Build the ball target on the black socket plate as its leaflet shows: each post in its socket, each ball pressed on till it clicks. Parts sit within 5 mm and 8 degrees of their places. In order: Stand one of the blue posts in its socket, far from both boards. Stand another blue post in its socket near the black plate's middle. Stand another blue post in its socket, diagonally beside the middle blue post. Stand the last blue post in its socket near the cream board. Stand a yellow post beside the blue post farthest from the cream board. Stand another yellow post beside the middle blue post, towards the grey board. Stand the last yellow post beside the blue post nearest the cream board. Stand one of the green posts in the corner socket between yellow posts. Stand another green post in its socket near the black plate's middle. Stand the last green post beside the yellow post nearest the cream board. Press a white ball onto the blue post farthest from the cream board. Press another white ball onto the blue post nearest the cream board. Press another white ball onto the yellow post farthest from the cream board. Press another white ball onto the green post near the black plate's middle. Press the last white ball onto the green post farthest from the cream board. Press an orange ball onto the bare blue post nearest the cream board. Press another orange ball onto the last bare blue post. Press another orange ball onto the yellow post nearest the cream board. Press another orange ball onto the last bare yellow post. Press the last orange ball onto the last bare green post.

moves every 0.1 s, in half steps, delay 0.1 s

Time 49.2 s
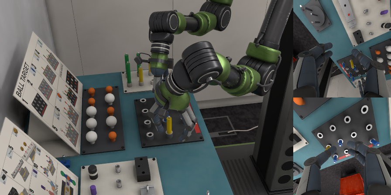C536 R504678507500600499526501596026t500477645i512521646m488521646e562646587 L511659433500600500410500544048t500533646i512468647m488468647e576648481

R465502620503506500500
R465502620
R465504622500504500500
R465504622500504500500
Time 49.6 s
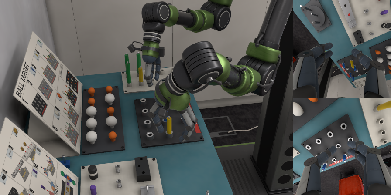C536 R498679529500600500529500596027t500477645i512522646m488521646e564651598 L511659433500600500410500544048t500533646i512468647m488468647e576648481

R466502621500506500500
R465502620
R465504620501504499500
R467512615503504500500
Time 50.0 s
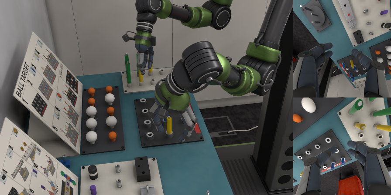C536 R491679550500600499532501595027t500477645i512522646m488521646e566654608 L511659433500600500410500544048t500533646i512468647m488468647e576648481

R476536587
R486558555
R495564527500502500500
R500552511
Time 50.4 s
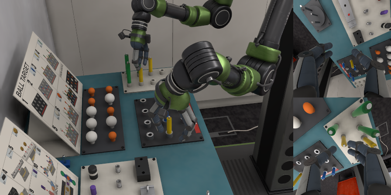C536 R487687564500600500533500594027t500477645i512522646m488521646e568656614 L511659433500600500410500544048t500533646i512468647m488468647e576648481

R501530504
hold
R501502501
hold
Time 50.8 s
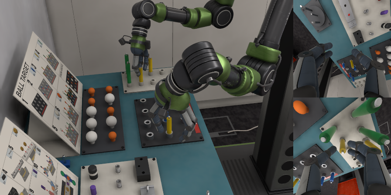C536 R487692565500600500534500594027t500477645i512522646m488521646e570656615 L511659433500600500410500544048t500533646i512468647m488468647e576648481

hold
R501500499t500508500i500493500m500493500
Rt500502500i500500501m500500501
R501502499t500504499i500497500m500497500
Rt500505500i500495500m500496500
R501502501t500504500
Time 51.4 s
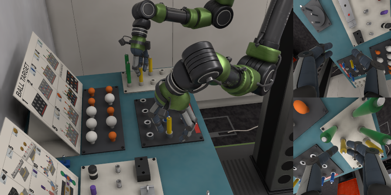C536 R487692565500600500534500594021t500481645i512519647m488519647e570656615 L511659433500600500410500544048t500533646i512468647m488468647e576648481

R501502501t500504500i500495500m500495500
Rt500504500i500495500m500495500
R503498503t500501500i500499500m500499500
R503492503t500504499i500496499m500497499
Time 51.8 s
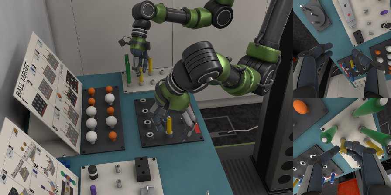C536 R487693564500600500534500594010t500486645i512513647m488513647e570656615 L511659433500600500410500544048t500533646i512468647m488468647e576648481

R503484503t500508497i500494498m500495498
R501470501t500509496i500493497m500494497
R501454499t500508496i500493497m500493497
R503436483
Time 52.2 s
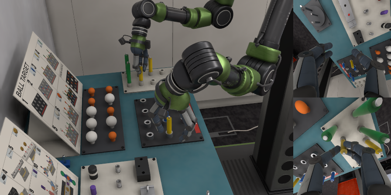C536 R487690564500600500534500594006t500489644i512511646m488512646e570656614 L511659433500600500410500544048t500533646i512468647m488468647e576648481

R505426462t500507498m500493498
R508440431t500507498
R512464403
R514486384
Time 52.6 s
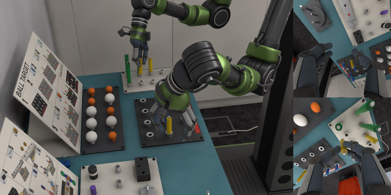C536 R487679558500600500534500594005t500489644i512511646m488512646e566654611 L511659433500600500410500544048t500533646i512468647m488468647e576648481

R515494380
R515496380
R515496380
R515496380
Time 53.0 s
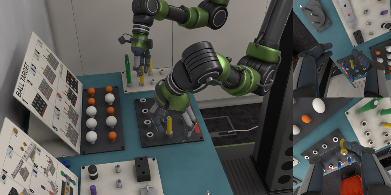C536 R489678537500600501534499594005t500489645i512511646m488512646e561651601 L511659433500600500410500544048t500533646i512468647m488468647e576648481

R515496380
R515496380
R515500383
R513520398
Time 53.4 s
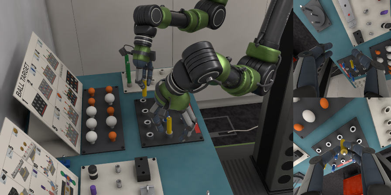C536 R491677515500600501534499594005t500489645i512511646m488512646e557645590 L511659433500600500410500544048t500533646i512468647m488468647e576648481

R513542421
R508550453
R505544482
R501526499
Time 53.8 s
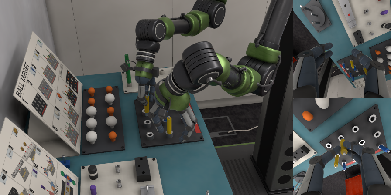C536 R493683499501600501534499594005t500489645i512511646m488512646e555640581 L511659432500600500410500544048t500533646i512468647m488468647e576648481

R503512503
hold
hold
hold
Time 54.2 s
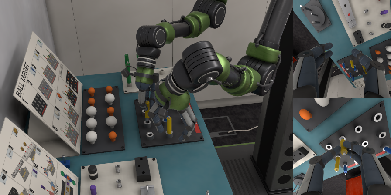C536 R493687498500600500534500594005t500489645i512511646m488512646e555640581 L511659433500600500410500544048t500533646i512468647m488468647e576648481

R501502501
R501506501
R501512501m500492497
R501516501
R501520501
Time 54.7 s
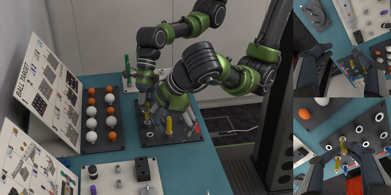C536 R493688498500600500534500594005t500489645i512511646m488512646e555640581 L511659433500600500410500544048t500533646i512468647m488468647e576648481

R500520500
R500518500
R500512500
hold
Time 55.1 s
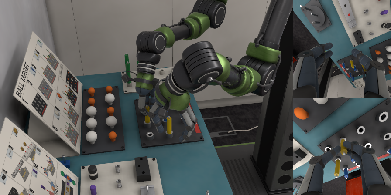C536 R493692498500600500534500594005t500489645i512511646m488512646e555640581 L511659433500600500410500544048t500533646i512468647m488468647e576648481

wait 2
R501500504t500504499i500497500m500496499
Rt500501500i500499500m500499500
R501498504t500498500i500501500m500502500
R503494503t500497500i500503500m500503500
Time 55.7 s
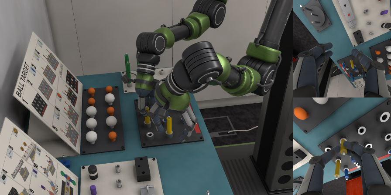C536 R493692498500600500534500594006t500488645i512511646m488512646e555640581 L511659433500600500410500544048t500533646i512468647m488468647e576648481

R503478503t500496500i500504500m500504500
R503458506t500491500i500509500m500508500
R502434523i500508500
R503422544m500505500
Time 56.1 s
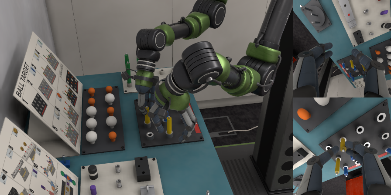C536 R493688498500600500534500594019t500482645i512517646m488518646e555640581 L511659433500600500410500544048t500533646i512468647m488468647e576648481

R504436576
R505462603
R506486622t500499500
R506498627
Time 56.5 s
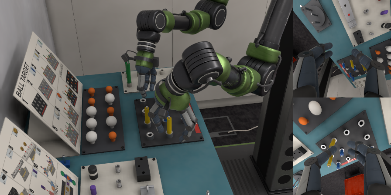C536 R494678512500600499534501594026t500478645i512521646m488521646e557645587 L511659433500600500410500544048t500533646i512468647m488468647e576648481

R507502629
R507504629
R507504629
R506504627
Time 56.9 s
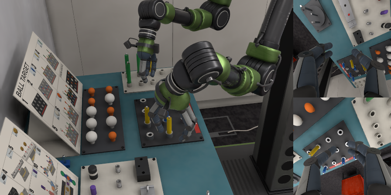C536 R495678534500600499534501594027t500477645i512521646m488521646e563652600 L511659433500600500410500544048t500533646i512468647m488468647e576648481

R506502627
R506502627
R506504627
R506504627
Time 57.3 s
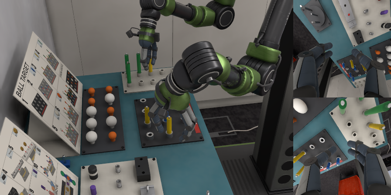C536 R495679557500600499534501594027t500477645i512521646m488521646e571656612 L511659433500600500410500544048t500533646i512468647m488468647e576648481

R507506626
R508512620
R505536592
R504558559
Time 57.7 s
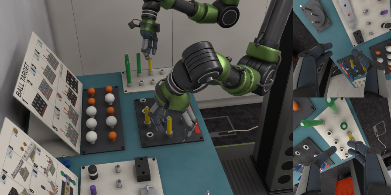C536 R496681579500600499534501594027t500477645i512521646m488521646e578658619 L511659433500600500410500544048t500533646i512468647m488468647e576648481

R502564528
R503554511
R501532504
hold
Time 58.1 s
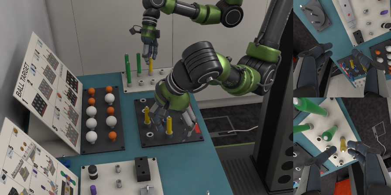C536 R496691584500600500534500594027t500477645i512521646m488521646e583659622 L511659433500600500410500544048t500533646i512468647m488468647e576648481

R501502501
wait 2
Rt500507500i500492500m500492500
R501500499t500502500i500499500m500499500
R501502499t500504499i500497499m500497499
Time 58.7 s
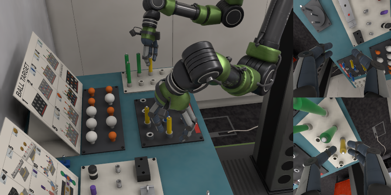C536 R497692584500600500534500594025t500479645i512520646m488520646e583659622 L511659433500600500410500544048t500533646i512468647m488468647e576648481

Rt500504500i500495500m500495500
R503502503i500496500m500496500
R503502503t500503501m500496501
Rt500504500i500496500m500495500
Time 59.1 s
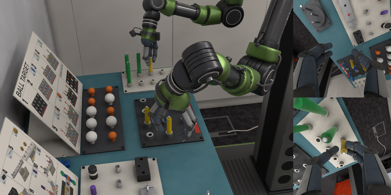C536 R496692583500600500534500594014t500484645i512515646m488515646e583659622 L511659433500600500410500544048t500533646i512468647m488468647e576648481

R501498501t500501500i500499500m500499500
R501492501t500505498i500496499m500496498
R501484501t500501500i500499500m500499500
R501468501t500504499i500497499m500496499
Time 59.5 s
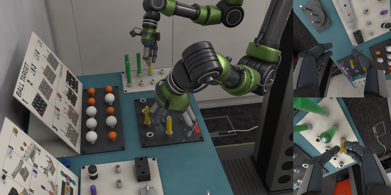C536 R497692583500600500534500594009t500486645i512513646m488512646e583659622 L511659433500600500410500544048t500533646i512468647m488468647e576648481

R503452497t500507497i500495498m500494498
R507436479t500509496i500493497m500493497
R511428454
R516446418m500493498
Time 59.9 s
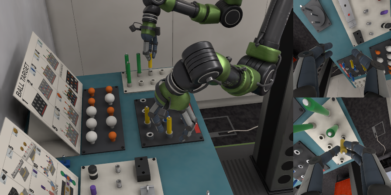C536 R497685582500600500534500594006t500489644i512512646m488511646e581658621 L511659433500600500410500544048t500533646i512468647m488468647e576648481

R522474393t500507498
R524496377i500494498
R525502373
R525504373
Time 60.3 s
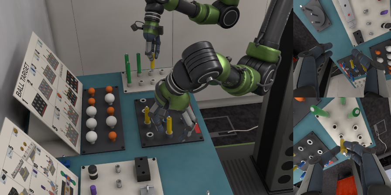C536 R500679565500600500534500594005t500489644i512511646m488511646e577658616 L511659433500600500410500544048t500533646i512468647m488468647e576648481

R527506375
R524514383
R522524399
R514534434
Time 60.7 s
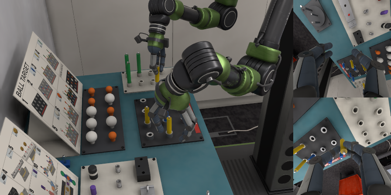C536 R504680542500600501534499594005t500489645i512511646m488511647e573656609 L511659433500600500410500544048t500533646i512468647m488468647e576648481

R509538469
R504528493
R503514503
hold
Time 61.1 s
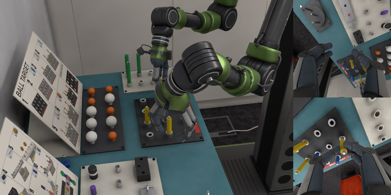C536 R506686533500600501534499594005t500489645i512511646m488511647e572655606 L511659433500600500410500544048t500533646i512468647m488468647e576648481

hold
hold
R504500501
R504504501m500492496
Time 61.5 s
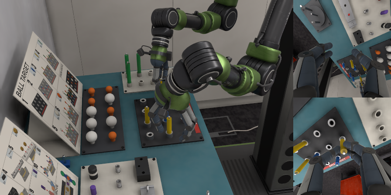C536 R506687533500600500534500594005t500489645i512511646m488511647e573655606 L511659433500600500410500544048t500533646i512468647m488468647e576648481

R504512501
R503518503
R500522500
R497522500
